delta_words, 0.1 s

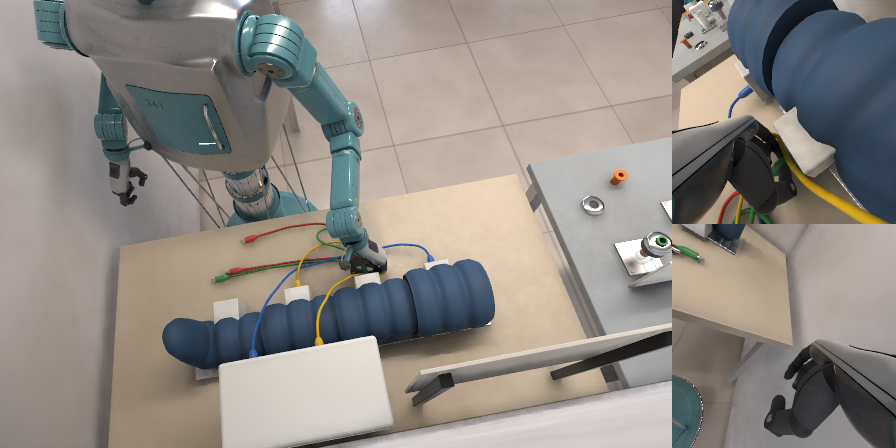R -652 1057 644, 7 99 16, -38 17 -91, 16, tips 17 25 106, 17 69 108, 7 44 74. L -2 1096 384, -30 92 -25, -93 -34 -11, 4, tips 14 -34 106, 18 -60 109, 6 -45 63. Base. Camera 1928, -6 90 44, 100 7 0

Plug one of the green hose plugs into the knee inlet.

R near 2 tipaway 0 open 1t499500500i500500500m500500500 L up 1 near 12 tipnear 1 close 4t506480489i504520487m500500500 B500500500
